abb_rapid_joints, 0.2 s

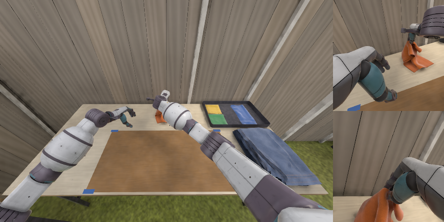R joints 59 6 -55 62 -20 -63 88, 947 16 946, 52 0 -85, 77 -44 47, 2, tips 14 43 153, 29 63 155, 6 68 156. L joints 23 44 -19 110 44 -54 35, 674 250 965, 16 -39 -91, -98 1 -18, 71, tips 21 -12 153, 30 -103 154, 6 -104 154. Torso joints 561. Base. Head 0 42. Camera 122 0 1548, 74 0 -67, 0 -100 0
T_ROB_R: MoveAbsJ [58.7,5.9,-54.9,62.3,-20.1,-63.0,88.1], vmax, fine, tool0;
T_ROB_R: g_MoveTo 2.0;
T_ROB_R: Set_thumb [14.4,43.0,153.3];
T_ROB_R: Set_index [29.0,62.9,154.9];
T_ROB_R: Set_middle [5.7,68.0,156.3];
T_ROB_L: MoveAbsJ [23.4,44.2,-18.6,110.3,44.0,-53.7,34.7], vmax, fine, tool0;
T_ROB_L: g_MoveTo 71.1;
T_ROB_L: Set_thumb [21.2,-12.1,153.2];
T_ROB_L: Set_index [30.1,-103.4,154.4];
T_ROB_L: Set_middle [5.6,-103.7,154.2];
Set_torso [561.2];
Set_base [0.0,0.0,0.0];
Set_head [-0.1,42.0];

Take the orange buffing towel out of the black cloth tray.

T_ROB_R: MoveAbsJ [58.1,6.0,-54.7,61.8,-19.9,-61.8,88.3], vmax, fine, tool0;
T_ROB_R: g_MoveTo 0.0;
T_ROB_R: Set_thumb [23.5,70.2,144.2];
T_ROB_R: Set_index [28.7,45.7,147.4];
T_ROB_R: Set_middle [6.7,56.4,150.6];
T_ROB_L: g_MoveTo 71.5;
T_ROB_L: Set_thumb [21.3,-11.8,153.2];
T_ROB_L: Set_index [30.1,-103.5,154.4];
T_ROB_L: Set_middle [5.6,-104.1,154.2];
Set_base [0.0,-0.1,0.0];
Set_head [-0.1,41.9];
